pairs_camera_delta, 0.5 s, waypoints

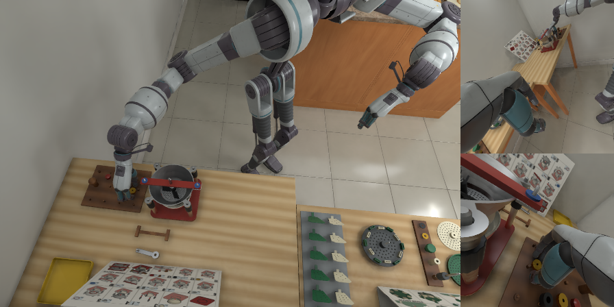R -413 152 1146, -3 50 86, -23 84 -50, 33, tips 22 32 153, 34 85 154, 9 85 154. L 559 -129 1118, -6 49 87, 78 -52 35, 23, tips 21 -28 153, 22 -88 154, 9 -54 93. Base. Camera 1113, 3 -50 -87

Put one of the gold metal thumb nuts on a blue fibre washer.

R: position x=-1 y=+1 z=+1 rotation rx=-0.1 ry=-0.1 rz=+0.0 grip=-14 thumb thumb_x=+0 thumb_y=+7 thumb_z=+0 index index_x=+0 index_y=-7 index_z=+0 middle middle_x=+0 middle_y=-9 middle_z=+0 | L: position x=-1 y=+0 z=+0 grip=+1 thumb thumb_x=+0 thumb_y=+0 thumb_z=+0 index index_x=+0 index_y=+0 index_z=+0 middle middle_x=+0 middle_y=+0 middle_z=+0 | base forward=+0 left=+0 turn_left=+0.0
